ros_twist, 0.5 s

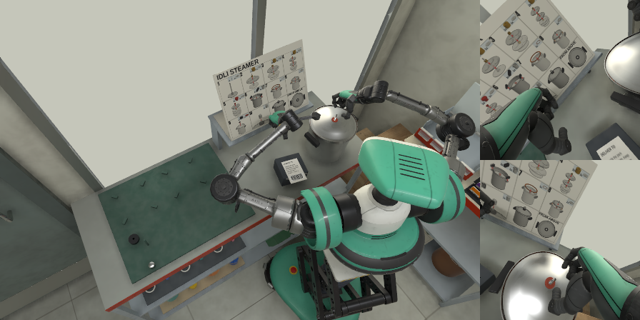R 506 -77 258, -6 16 -99, 98 20 -2, 25, tips 17 19 107, 17 75 108, 6 43 73, -10 40 64, -22 40 58. L 482 179 233, 1 -2 -100, -100 0 -1, 25, tips 16 -19 107, 16 -75 107, 6 -43 74, -10 -40 66, -21 -39 60. Base. Camera -258 520 1252, 53 -12 -84, -22 -98 0

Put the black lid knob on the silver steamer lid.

right_twist: {linear: {x: -0.001, y: 0.001, z: 0.012}, angular: {x: 0.00, y: 0.00, z: 0.00}}
right_gripper: {position: 0.025}
right_thumb: {thumb_x: 0.000, thumb_y: 0.000, thumb_z: 0.000}
right_index: {index_x: 0.000, index_y: 0.000, index_z: 0.000}
right_middle: {middle_x: 0.000, middle_y: 0.000, middle_z: 0.002}
right_ring: {ring_x: 0.000, ring_y: 0.000, ring_z: 0.000}
right_little: {little_x: 0.001, little_y: -0.002, little_z: 0.004}
left_twist: {linear: {x: 0.001, y: 0.002, z: 0.001}, angular: {x: 0.00, y: 0.00, z: 0.00}}
left_gripper: {position: 0.025}
left_thumb: {thumb_x: 0.000, thumb_y: 0.000, thumb_z: 0.000}
left_index: {index_x: 0.000, index_y: 0.000, index_z: 0.000}
left_middle: {middle_x: 0.000, middle_y: 0.000, middle_z: 0.000}
left_ring: {ring_x: 0.000, ring_y: 0.000, ring_z: 0.000}
left_little: {little_x: 0.000, little_y: 0.000, little_z: 0.000}
cmd_vel: {linear: {x: 0.000, y: 0.000}, angular: {z: 0.000}}
